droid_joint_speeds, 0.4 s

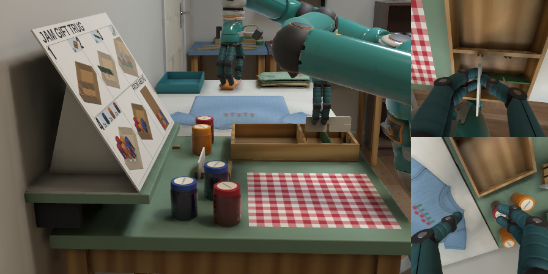R joints 126 78 -66 96 106 -107 -17, 523 -254 177, 0 0 -100, 38 93 0, 58, tips 0 -38 145, 12 37 146, -12 37 146. L joints 136 15 -70 98 -76 98 23, 306 -140 92, 0 9 -100, -1 -100 -9, 0, tips 0 8 144, 12 -7 146, -12 -7 146. Torso joints 306. Base. Camera 508 1115 427, 6 -95 -29, -100 -6 -1

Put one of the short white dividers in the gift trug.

[0.00, 0.00, 0.00, 0.00, 0.00, 0.00, 0.00, 0.54, 0.000, 0.000, 0.000, 0.000, 0.000, 0.000, 0.000, 0.000, 0.000, -0.02, 0.00, -0.02, 0.01, 0.01, 0.01, 0.00, 1.00, 0.000, 0.000, 0.000, 0.000, 0.000, 0.000, 0.000, 0.000, 0.000, 0.000, 0.000, 0.000, 0.000]
